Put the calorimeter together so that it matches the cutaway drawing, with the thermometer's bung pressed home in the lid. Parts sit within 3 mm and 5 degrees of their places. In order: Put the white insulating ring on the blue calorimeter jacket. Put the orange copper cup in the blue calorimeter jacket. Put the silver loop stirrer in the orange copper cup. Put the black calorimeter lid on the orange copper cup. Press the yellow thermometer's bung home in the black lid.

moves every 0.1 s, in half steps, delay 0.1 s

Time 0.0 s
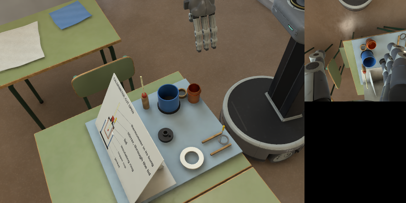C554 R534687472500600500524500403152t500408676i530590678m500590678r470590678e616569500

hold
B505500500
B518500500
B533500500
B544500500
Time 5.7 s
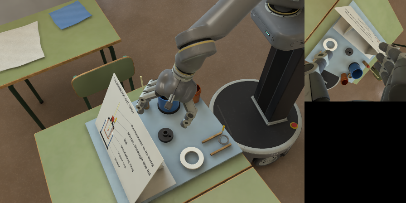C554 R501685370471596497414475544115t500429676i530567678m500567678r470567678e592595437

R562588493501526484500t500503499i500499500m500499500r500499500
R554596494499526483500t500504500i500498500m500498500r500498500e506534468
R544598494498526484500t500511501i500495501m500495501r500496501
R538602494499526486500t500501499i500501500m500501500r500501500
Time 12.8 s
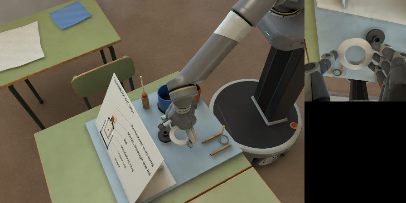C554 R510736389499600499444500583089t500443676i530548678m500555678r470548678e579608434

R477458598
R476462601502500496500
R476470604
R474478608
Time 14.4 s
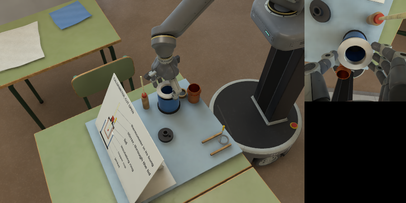C554 R499732436501600500444500583089t500443676i530548678m500555678r470548678e570597453

R502516499
R501512502
R502508499
hold
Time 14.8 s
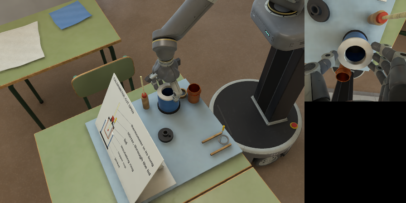C554 R499735436501600501444500583089t500443676i530548678m500555678r470548678e569598452

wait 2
R500502500t500507500i500497500m500493500r500498500
R500504500t500499500i500499500m500499500r500499500
Rt500499500i500502500m500502500r500502500
Rt500498500i500503500m500503500r500503500
Rt500497500i500504500m500504500r500504500
Rt500492500i500512500m500508500r500512500
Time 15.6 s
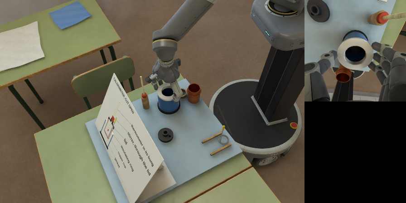C554 R499736436500600500444500583094t500441676i530550678m500558678r470550678e569598452

R501500502t500490500i500515500m500510500r500515500
Rt500493500m500506500
Rm500501500
R500496500t500499500
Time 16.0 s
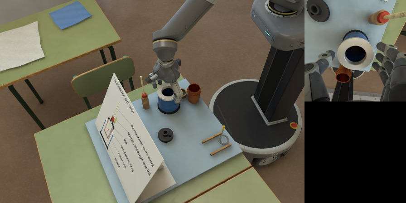C554 R499736436501600500444500583111t500433676i530564678m500567678r470564678e569598452

R500490500
R501474502
R507460502
R526454508
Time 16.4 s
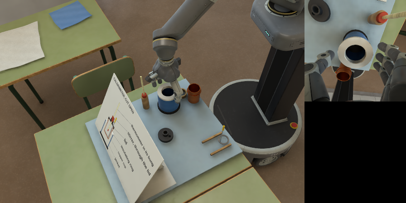C554 R500732436500600500444500583110t500433676i530565678m500566678r470565678e572595453

R551458514
R572468518
R583478523
R587490522
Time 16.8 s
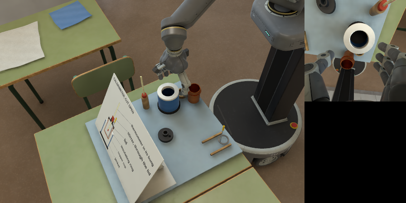C554 R512724440500600500444500583110t500432676i530565678m500566678r470565678e582584458

R583502520
R561514514
R536522508
R515516503
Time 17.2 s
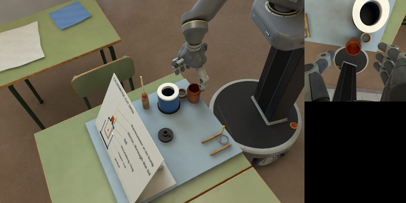C554 R527725444500600500444500583110t500432676i530565678m500566678r470565678e588580460

hold
R502500499500500500500
hold
hold
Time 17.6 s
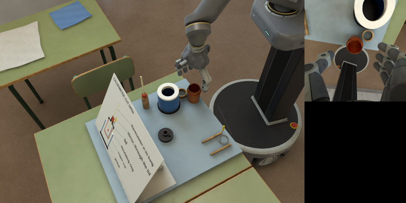C554 R528726444500600500444500583110t500432676i530565678m500566678r470565678e588580460

R500528500t500505500i500496500m500495500r500496500
R500556500t500513500i500488500m500488500r500488500
R499562498t500512500m500488500r500488500
R499552498i500488500m500488500r500488500
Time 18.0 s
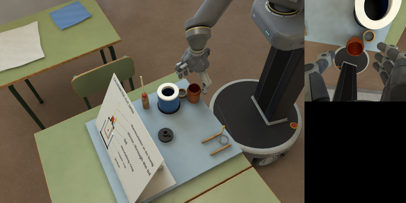C554 R529732444500600501444500583101t500437676i530561678m500561678r470561678e585583458

R500536500t500504500i500495500m500495500r500495500
R500522500t500504500i500495500m500495500r500495500
R500510500t500506500i500495500m500495500r500495500
Rt500499500i500498500m500498500r500498500
